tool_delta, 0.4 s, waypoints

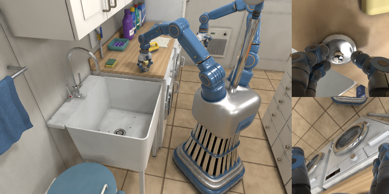R 417 609 1438, 0 100 0, -85 0 -53, 115, tips 0 -72 116, 15 70 117, -15 70 117. L -14 712 1324, 0 100 0, 89 0 46, 34, tips 0 28 116, 15 -28 117, -15 -28 117. Camera 1650, -1 61 80, 100 1 0

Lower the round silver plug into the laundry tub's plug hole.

R500500500 L500499501500500500480t500488500i500512500m500512500
